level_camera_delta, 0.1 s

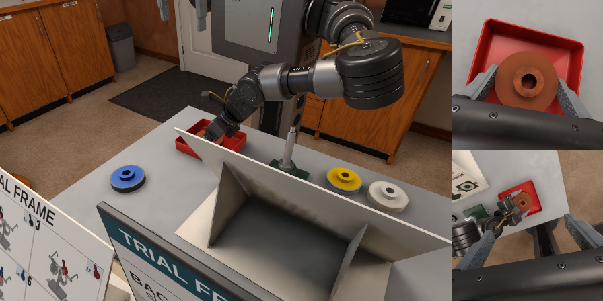R -98 183 698, 0 100 0, -76 0 65, 110. L -48 528 707, -49 82 30, 52 0 85, 89. Camera 553, 1 63 78, 100 -1 0

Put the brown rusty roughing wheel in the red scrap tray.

R500500500 L499506501500500500490
